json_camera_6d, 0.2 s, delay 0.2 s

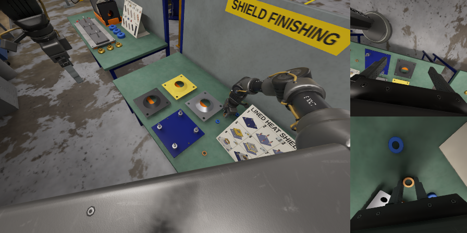R 368 -15 904, 0 53 85, 0 85 -53, 28. L -388 -173 475, 0 53 85, -64 -65 41, 110. Base. Head -10 58. Camera 774, 0 -53 -85
{"right": {"position": [0.368, -0.015, 0.904], "rotation": [1.000, 0.005, 0.003, -0.002, 0.849, -0.528], "gripper": 0.028}, "left": {"position": [-0.388, -0.173, 0.475], "rotation": [-0.764, 0.546, -0.343, -0.645, -0.648, 0.406], "gripper": 0.110}, "base": [0.000, 0.000, 0.000], "head": [-0.174, 1.012]}

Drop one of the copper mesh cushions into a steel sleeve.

{"right": {"position": [0.346, -0.038, 0.865], "rotation": [1.000, 0.004, 0.003, -0.002, 0.849, -0.529], "gripper": 0.000}, "left": {"position": [-0.388, -0.173, 0.475], "rotation": [-0.764, 0.546, -0.343, -0.645, -0.648, 0.406], "gripper": 0.110}, "base": [0.000, 0.000, 0.000], "head": [-0.173, 1.013]}
